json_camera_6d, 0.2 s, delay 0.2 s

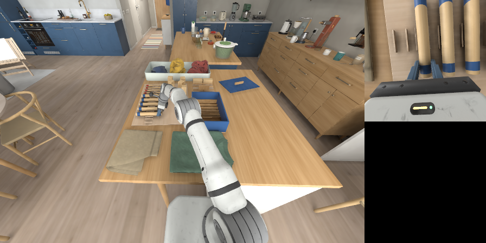R -184 -65 999, -36 66 66, -4 -72 70, 29. Base. Head 3 46. Camera 1542, 0 -70 -72
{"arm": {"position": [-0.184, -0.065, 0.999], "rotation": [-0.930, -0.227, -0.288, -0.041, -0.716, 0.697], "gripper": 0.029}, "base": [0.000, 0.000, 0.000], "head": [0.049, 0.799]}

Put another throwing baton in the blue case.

{"arm": {"position": [-0.184, -0.066, 0.998], "rotation": [-0.930, -0.228, -0.289, -0.040, -0.716, 0.697], "gripper": 0.000}, "base": [0.000, 0.000, 0.000], "head": [0.048, 0.799]}
